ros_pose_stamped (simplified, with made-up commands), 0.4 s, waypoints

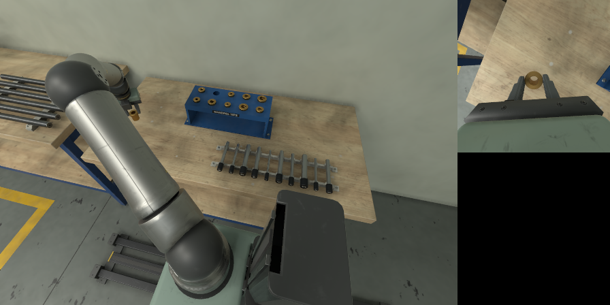R 524 -492 106, 15 -22 -96, -83 -56 -1, 38. Base. Camera -50 78 727, 14 -58 -80, -97 -24 0
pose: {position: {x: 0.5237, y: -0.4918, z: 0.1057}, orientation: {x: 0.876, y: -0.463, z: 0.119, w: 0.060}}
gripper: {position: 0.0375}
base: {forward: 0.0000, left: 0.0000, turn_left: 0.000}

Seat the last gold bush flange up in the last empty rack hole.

pose: {position: {x: 0.4027, y: -0.5569, z: 0.1595}, orientation: {x: 0.861, y: -0.491, z: 0.116, w: 0.066}}
gripper: {position: 0.0000}
